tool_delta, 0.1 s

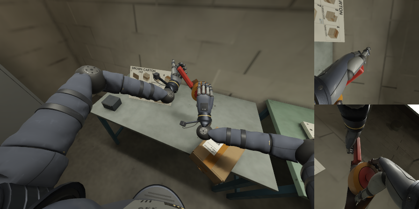R 245 398 458, 29 21 93, -18 -95 27, 96, tips 15 -14 122, 22 106 124, 4 104 125, -13 101 122, -28 98 106. L 160 267 550, 73 -56 40, 18 -40 -90, 0, tips 64 -96 80, 23 -81 105, 5 -84 111, -13 -78 106, -32 -69 92. Base. Head 9 47. Camera 1514, 0 73 68, 100 0 0

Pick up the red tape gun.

R499501499500500500493t499549503i498482504m501478500r503493501l500500500 L499506510499500500500t500499500i500500500m500500500r500500500l500500500 B500500500
